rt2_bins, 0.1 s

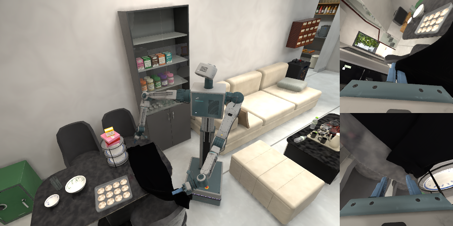R 180 -778 845, 0 -47 -88, 100 0 0, 50. L 822 -129 1077, 49 -84 -24, -48 -3 -88, 3. Camera 1448 114 2162, -79 -28 -55, -28 96 -8

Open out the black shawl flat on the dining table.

0 125 129 119 137 129 137 138 128 128 128 128 128 128 254
